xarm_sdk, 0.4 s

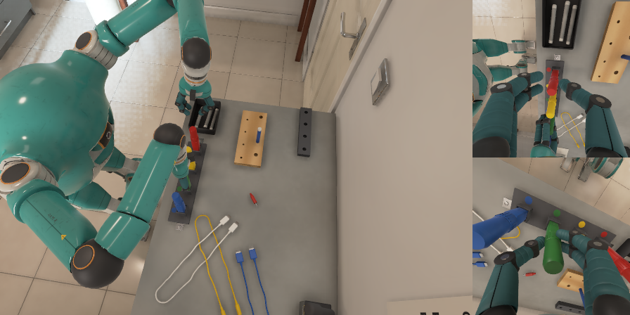R 437 -94 112, 0 0 -100, -45 89 0, 15, tips 0 -16 145, 12 15 146, -12 17 146. L 438 101 198, -12 0 -99, 99 1 -12, 24, tips 0 21 146, 12 -20 146, -12 -21 146. Base. Camera 639 -433 948, -6 46 -89, 99 15 2
right.set_servo_cartesian([437.5, -93.7, 112.5, -179.9, 0.1, -153.2])
right.set_gripper_position(104)
right.move_thumb(0.0, -16.3, 144.8)
right.move_index(11.5, 15.4, 145.5)
right.move_middle(-11.5, 17.0, 146.2)
left.set_servo_cartesian([437.9, 101.3, 198.2, -172.9, -0.1, 90.3])
left.set_gripper_position(165)
left.move_thumb(0.0, 21.1, 145.5)
left.move_index(11.5, -20.4, 146.2)
left.move_middle(-11.5, -20.5, 146.2)
base.move(0.0, 0.0, 0.0)

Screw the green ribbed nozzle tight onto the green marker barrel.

right.set_servo_cartesian([435.3, -93.2, 112.7, -179.9, 0.1, -201.2])
right.set_gripper_position(3)
right.move_thumb(0.0, 4.7, 134.8)
right.move_index(11.5, 0.0, 139.0)
right.move_middle(-11.5, -2.9, 138.3)
left.set_servo_cartesian([437.9, 101.3, 198.4, -172.9, -0.1, 90.4])
left.set_gripper_position(166)
left.move_thumb(0.0, 21.4, 145.6)
left.move_index(11.5, -20.7, 146.0)
left.move_middle(-11.5, -20.4, 146.2)
base.move(0.0, 0.1, 0.0)
